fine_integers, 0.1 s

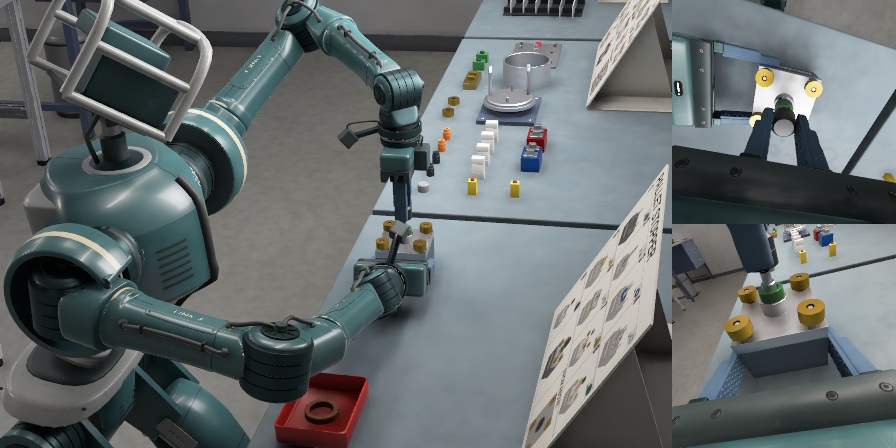R 397 218 27, -5 95 -30, 100 5 0, 84. L 396 248 115, 0 0 -100, -5 100 0, 25. Base. Camera 798 -1342 943, -28 84 -46, 96 28 -7
39746,21800,2740,-13881,-14566,-10208,8388,39601,24807,11473,722,-31380,-2,2487,0,0,0

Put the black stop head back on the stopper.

39747,21779,2763,-13846,-14534,-10285,7388,39601,24806,11273,717,-31378,-12,0,-1,-8,0
